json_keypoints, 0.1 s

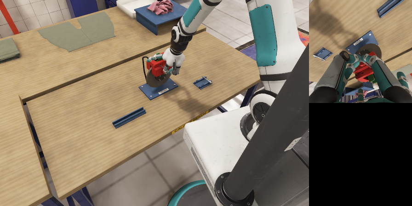R 598 90 226, 29 8 -95, 92 25 30, 146, tips 0 -13 144, 11 1 148, 67 92 131, -69 95 130, -12 0 149. Base. Camera -167 412 892, 64 -20 -74, -32 -95 -2
{"arm": {"points": [563.3, 80.5, 340.4, 521.9, 68.8, 200.9, 674.8, 111.0, 251.3], "thumb": [0.0, -12.8, 144.4], "index": [11.2, 0.8, 148.3], "middle": [67.1, 92.3, 131.3], "ring": [-68.5, 94.6, 129.7], "little": [-11.8, -0.4, 149.2]}, "base": [0.0, 0.0, 0.000]}

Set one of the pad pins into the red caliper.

{"arm": {"points": [562.4, 81.1, 341.3, 528.1, 71.3, 204.1, 666.8, 109.6, 249.7], "thumb": [0.0, -4.9, 140.0], "index": [3.9, -1.8, 145.3], "middle": [68.7, 94.6, 128.8], "ring": [-68.6, 94.9, 129.5], "little": [-3.2, -2.8, 145.8]}}
